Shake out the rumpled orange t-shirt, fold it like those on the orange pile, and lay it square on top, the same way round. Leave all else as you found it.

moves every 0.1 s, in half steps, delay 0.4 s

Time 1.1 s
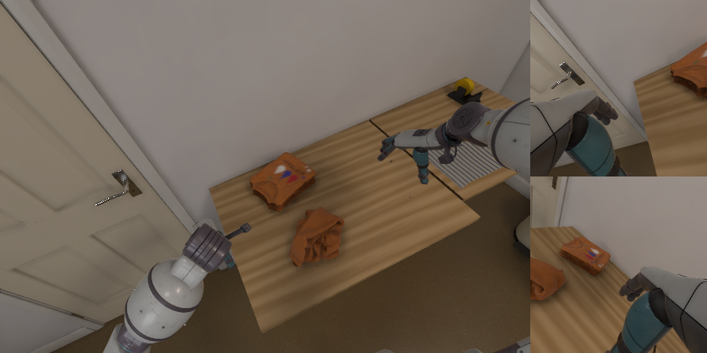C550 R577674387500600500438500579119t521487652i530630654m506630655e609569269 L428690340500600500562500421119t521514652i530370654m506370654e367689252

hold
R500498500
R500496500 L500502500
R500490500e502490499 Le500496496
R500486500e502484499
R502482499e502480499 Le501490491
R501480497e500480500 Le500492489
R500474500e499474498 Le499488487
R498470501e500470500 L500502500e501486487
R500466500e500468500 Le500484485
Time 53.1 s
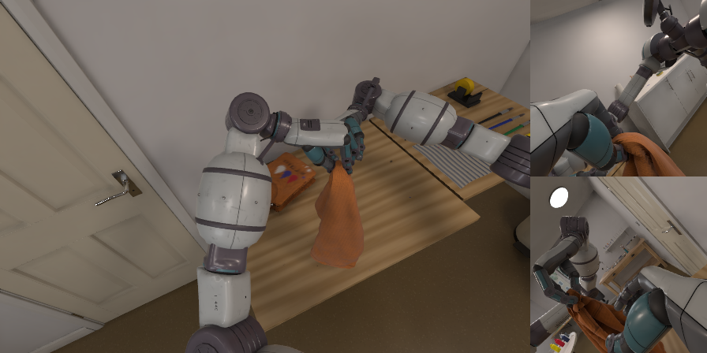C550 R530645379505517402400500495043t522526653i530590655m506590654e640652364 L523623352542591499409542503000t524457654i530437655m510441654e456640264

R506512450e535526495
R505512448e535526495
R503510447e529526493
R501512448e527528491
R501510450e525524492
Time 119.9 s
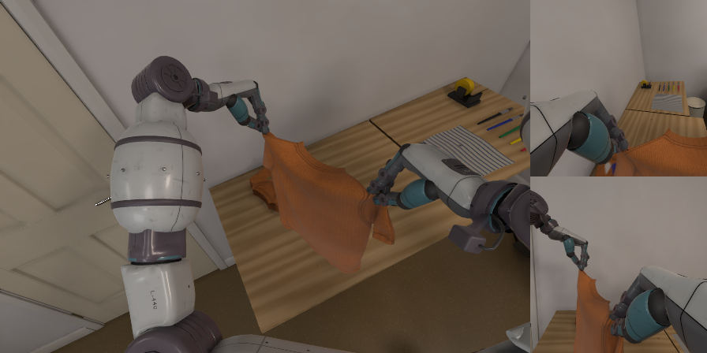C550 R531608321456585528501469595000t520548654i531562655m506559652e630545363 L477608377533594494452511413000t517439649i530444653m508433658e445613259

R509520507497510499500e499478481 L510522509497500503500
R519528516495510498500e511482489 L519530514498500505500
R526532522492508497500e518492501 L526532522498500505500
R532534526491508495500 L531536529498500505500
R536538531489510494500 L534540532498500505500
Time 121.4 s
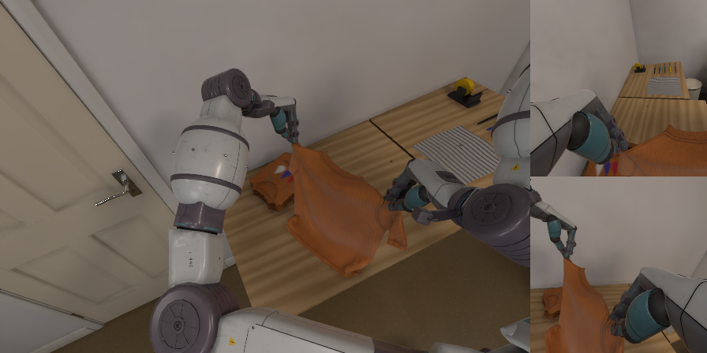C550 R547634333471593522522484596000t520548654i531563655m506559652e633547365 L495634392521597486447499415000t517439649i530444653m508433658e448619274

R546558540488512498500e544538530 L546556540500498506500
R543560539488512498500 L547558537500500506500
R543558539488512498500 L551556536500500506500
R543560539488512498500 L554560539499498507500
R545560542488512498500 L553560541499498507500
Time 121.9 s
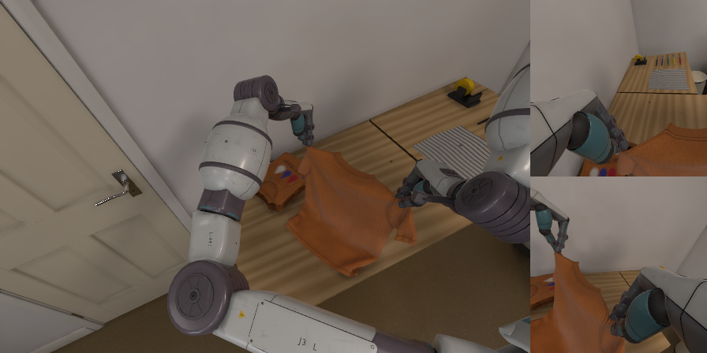C550 R559648342475596516531493595000t521548654i531563655m506559652e643556373 L506648402516597483448494415000t517439649i530444653m508433658e452622284

R546562544488512498500e561544523 L552562544499498507500
R546562546487510501500e568550520 L552564544499498507500e530518548
R548558545487510501500e575566521 L551562542500500506500e532512548
R550554545489512500500e578560516 L549550543501500508500e520500522
R553564541487512501500e574558511 L549568536499498507500e536522546
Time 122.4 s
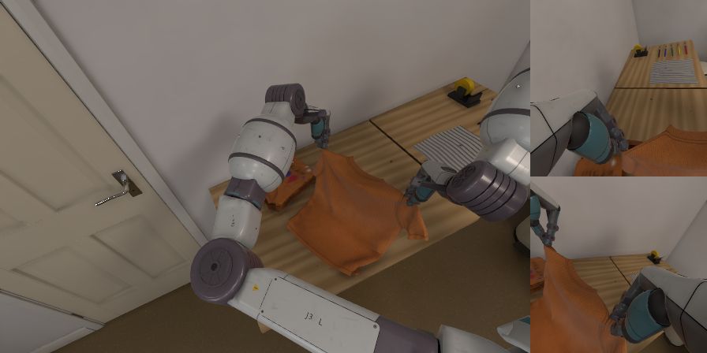C550 R570664352478597507541502591000t521548654i531563655m506559652e656568381 L519664412510598482450490414000t517439649i530444653m508433658e458628296

R548558545490512502500e571544504 L546560540499498507500
R546556544490512502500e572538501 L547558542499498507500
R548558539487512501500e568540498 L548560539499498507500
R547550537487512501500e567534495 L548552539499498507500
R545548538488510503500e561532491 L545548536499498507500
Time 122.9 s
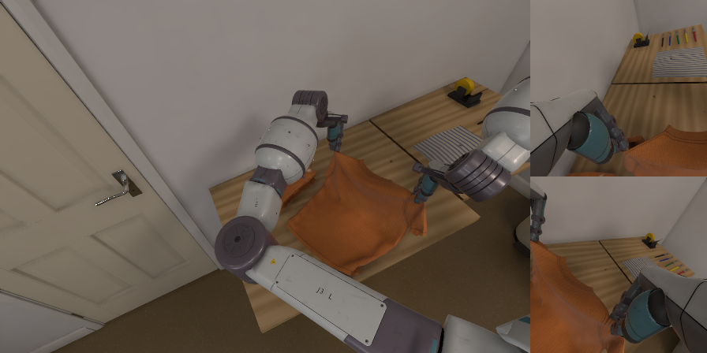C550 R583680364477597499550513586000t521548654i531563655m506559652e675583386 L532680423505598480451485414000t517439649i530444653m508433658e466632309

R544544540490510502500 L542544535499498507500
R544542540490510502500 L540540536499500507500
R543540539490510502500 L538540535497500508500
R540536536490510502500 L537534533497498508500
R537532533490508502500e542516487 L537530533497498508500
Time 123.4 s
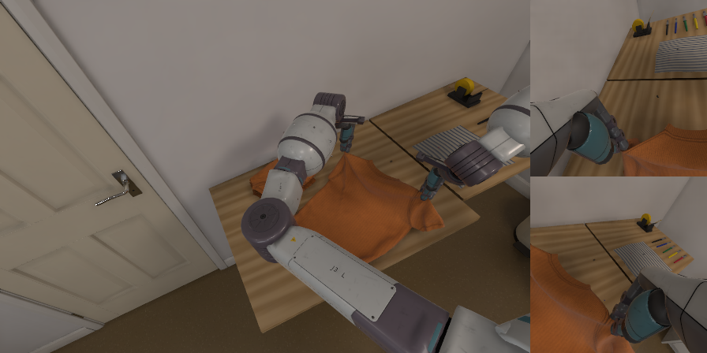C550 R595694375476597490558523579000t521548654i531563655m506559652e693593385 L544694434499598478454480413000t517439649i530444653m508433658e478637322

R534528532490508502500e542510487 L537526533497498508500
R536524531489510504500e541514484 L537526533495498509500
R538522535489510504500 L538524535495498509500
R540524536489510504500 L539526534493498509500
R537526533489510504500 L541528531490498508500
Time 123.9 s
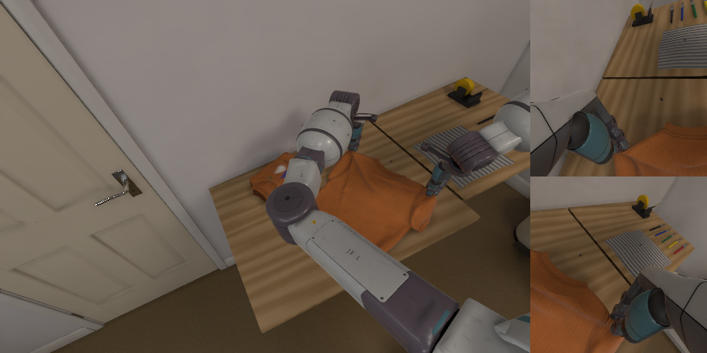C550 R606704384473595483563531571000t521548654i531563655m506559652e707600382 L553704443493596474457473414000t517439649i530444653m508433658e491639333

R535520533490510506500 L538522530490498508500
R529516529490508506500 L533518528492498507500
R527514524491508506500e521506487 L527516524495498509500
R520512518494506502500 L520512518496498506500
R514510514496504501500 L513508512497500503500
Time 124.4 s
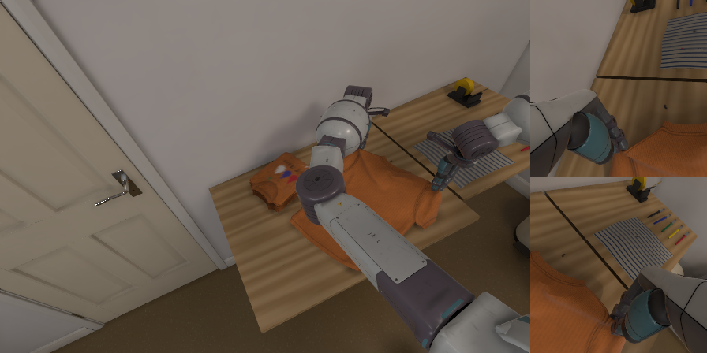C550 R615710393468591475568540561000t521549654i531563655m506559652e717604378 L563710451487593466460464416000t517439649i530444653m508433658e509640344

L504506505499500503500
hold
R500498500
hold
hold
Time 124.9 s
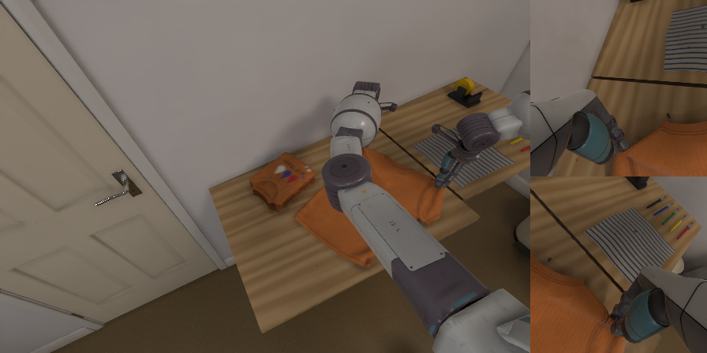C550 R620713398463588471570547555000t521549654i531563655m506559652e723607375 L569714456483591461463458417000t517439649i530444653m508433658e526639351

hold
R503504501 L501506504
R503510501 L504510505
R505516502 L506514504
R508520503 L507518506
R508524503 L507522508
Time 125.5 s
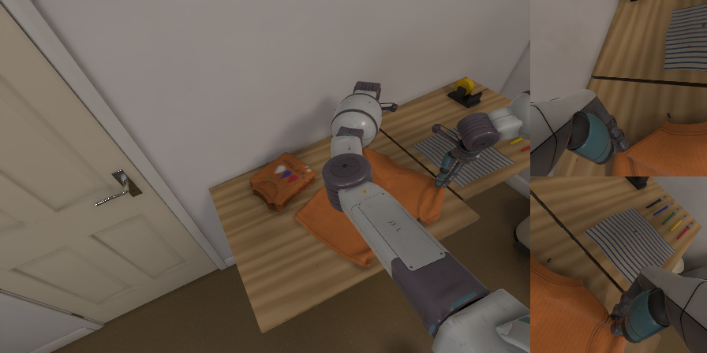C550 R620713398463589471570546555000t521549654i531563655m506559652e724607374 L569714456483591461464458417000t517439649i530444653m508433658e526639352

R507526501 L509524507
R508524503 L507524508
R509524505 L506524510
R509522505 L506522510
R508518503e500504500 L506518509
